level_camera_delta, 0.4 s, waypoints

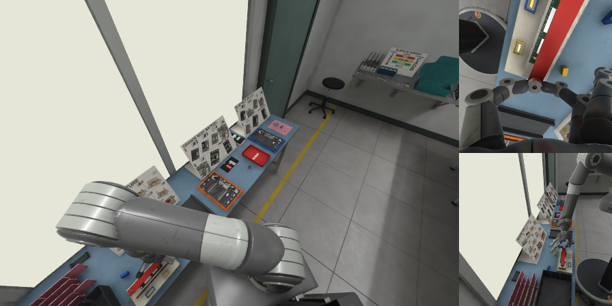R -334 969 156, 0 100 0, -94 0 34, 19, tips 0 -24 156, 30 114 165, 0 19 159, -30 115 165. Base. Camera 1060, 0 76 65, 100 0 0

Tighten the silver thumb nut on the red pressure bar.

R501499500500565500485t500518491i500488508m500472483r500489508 B500500500
